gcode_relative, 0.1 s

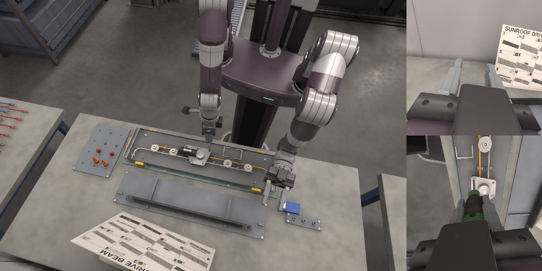R 342 -92 214, -1 0 -100, 94 33 -1, 31. L 506 214 219, 100 6 -7, 6 -100 0, 45. Base. Camera 768 104 1015, -44 -23 -87, -43 90 -2

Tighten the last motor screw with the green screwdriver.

T1 G91 G1 X0.0 Y0.0 Z0.0 A0.0 B0.0 C-11.5 S0.2
